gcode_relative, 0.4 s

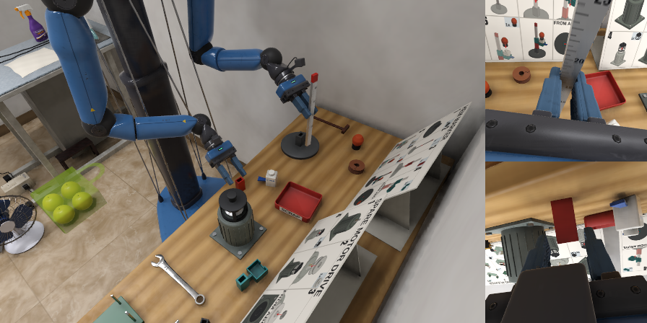R 378 -45 58, 83 -13 -55, 15 99 0, 46. L 495 200 238, 86 -19 -47, -22 -98 -1, 17. Base. Camera 898 -498 855, -50 47 -72, 74 67 -8

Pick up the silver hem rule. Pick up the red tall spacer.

T1 G91 G1 X-8.4 Y-14.4 Z24.5 A3.8 B6.9 C-6.9 S45.8
T2 G91 G1 X0.0 Y0.0 Z0.0 A0.0 B0.0 C0.0 S0.0
